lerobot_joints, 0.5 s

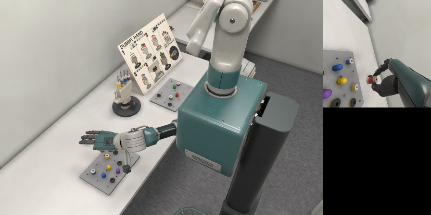R joints 14 15 -58 109 -29 -71 23, 473 46 865, 45 -32 -83, 81 55 23, 53, tips 15 37 125, 22 69 128, 4 140 114, -16 134 108, -35 118 92. Torso joints 778. Base. Camera -84 523 1809, 35 -60 -71, -86 -50 0
{"j1.pos": 14.0, "j2.pos": 14.6, "j3.pos": -58.4, "j4.pos": 108.7, "j5.pos": -29.3, "j6.pos": -70.8, "j7.pos": 23.4, "grip.pos": 55, "thumb_x.pos": 14.7, "thumb_y.pos": 36.5, "thumb_z.pos": 124.6, "index_x.pos": 21.8, "index_y.pos": 68.5, "index_z.pos": 127.6, "middle_x.pos": 4.4, "middle_y.pos": 139.7, "middle_z.pos": 114.0, "ring_x.pos": -15.7, "ring_y.pos": 133.9, "ring_z.pos": 108.1, "little_x.pos": -35.0, "little_y.pos": 117.9, "little_z.pos": 91.6, "t1.pos": 777.6, "forward.pos": 0.0, "left.pos": 0.0, "turn_left.pos": 0.0}

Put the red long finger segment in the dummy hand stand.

{"j1.pos": 16.8, "j2.pos": 17.1, "j3.pos": -49.9, "j4.pos": 114.7, "j5.pos": -24.8, "j6.pos": -80.6, "j7.pos": 20.8, "grip.pos": 49, "thumb_x.pos": 14.4, "thumb_y.pos": 41.5, "thumb_z.pos": 123.6, "index_x.pos": 21.8, "index_y.pos": 67.0, "index_z.pos": 127.6, "middle_x.pos": 4.4, "middle_y.pos": 139.7, "middle_z.pos": 114.1, "ring_x.pos": -16.2, "ring_y.pos": 134.1, "ring_z.pos": 108.1, "little_x.pos": -35.0, "little_y.pos": 117.8, "little_z.pos": 91.6, "t1.pos": 776.5, "forward.pos": 0.0, "left.pos": -0.1, "turn_left.pos": 0.0}
